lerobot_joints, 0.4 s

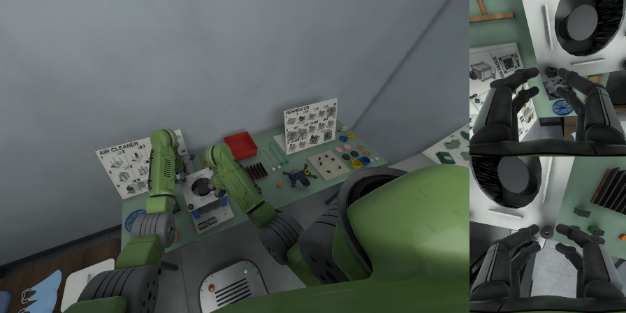R joints -15 -31 85 49 133 130 -141, 447 -100 197, 0 0 -100, 33 -94 0, 26, tips 18 -21 146, 18 21 146, -18 21 146, -18 -21 146. L joints -14 27 18 63 126 139 135, 591 72 197, 0 1 -100, -99 10 0, 28, tips 19 22 147, 18 -22 146, -18 -23 146, -18 23 146. Torso joints 843. Base. Head -21 52. Camera 105 -26 883, 58 -22 -79, -35 -94 0
{"right_j1.pos": -15.2, "right_j2.pos": -30.6, "right_j3.pos": 84.7, "right_j4.pos": 49.1, "right_j5.pos": 133.0, "right_j6.pos": 129.6, "right_j7.pos": -140.8, "right_grip.pos": 20, "right_thumb_x.pos": 18.5, "right_thumb_y.pos": -20.8, "right_thumb_z.pos": 146.5, "right_index_x.pos": 18.4, "right_index_y.pos": 21.0, "right_index_z.pos": 146.3, "right_middle_x.pos": -18.4, "right_middle_y.pos": 21.0, "right_middle_z.pos": 146.3, "right_ring_x.pos": -18.4, "right_ring_y.pos": -20.8, "right_ring_z.pos": 146.2, "left_j1.pos": -14.1, "left_j2.pos": 27.2, "left_j3.pos": 18.2, "left_j4.pos": 63.1, "left_j5.pos": 126.4, "left_j6.pos": 138.7, "left_j7.pos": 134.9, "left_grip.pos": 23, "left_thumb_x.pos": 18.5, "left_thumb_y.pos": 22.4, "left_thumb_z.pos": 146.7, "left_index_x.pos": 18.4, "left_index_y.pos": -22.0, "left_index_z.pos": 146.5, "left_middle_x.pos": -18.4, "left_middle_y.pos": -22.7, "left_middle_z.pos": 146.4, "left_ring_x.pos": -18.4, "left_ring_y.pos": 22.5, "left_ring_z.pos": 146.4, "t1.pos": 842.6, "forward.pos": 0.0, "left.pos": 0.0, "turn_left.pos": 0.0, "pan.pos": -20.6, "tilt.pos": 51.6}

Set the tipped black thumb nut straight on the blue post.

{"right_j1.pos": -15.2, "right_j2.pos": -30.6, "right_j3.pos": 84.7, "right_j4.pos": 49.1, "right_j5.pos": 133.0, "right_j6.pos": 129.6, "right_j7.pos": -140.7, "right_grip.pos": 21, "right_thumb_x.pos": 18.5, "right_thumb_y.pos": -21.0, "right_thumb_z.pos": 146.5, "right_index_x.pos": 18.4, "right_index_y.pos": 20.5, "right_index_z.pos": 146.2, "right_middle_x.pos": -18.4, "right_middle_y.pos": 21.5, "right_middle_z.pos": 146.2, "right_ring_x.pos": -18.4, "right_ring_y.pos": -21.0, "right_ring_z.pos": 146.2, "left_j1.pos": -17.6, "left_j2.pos": 26.5, "left_j3.pos": 18.8, "left_j4.pos": 63.2, "left_j5.pos": 124.1, "left_j6.pos": 139.2, "left_j7.pos": 134.1, "left_grip.pos": 32, "left_thumb_x.pos": 18.5, "left_thumb_y.pos": 27.6, "left_thumb_z.pos": 146.6, "left_index_x.pos": 18.4, "left_index_y.pos": -28.2, "left_index_z.pos": 146.4, "left_middle_x.pos": -18.4, "left_middle_y.pos": -28.2, "left_middle_z.pos": 146.3, "left_ring_x.pos": -18.4, "left_ring_y.pos": 28.0, "left_ring_z.pos": 146.4, "t1.pos": 842.6, "forward.pos": 0.1, "left.pos": 0.0, "turn_left.pos": 0.0, "pan.pos": -20.5, "tilt.pos": 51.6}
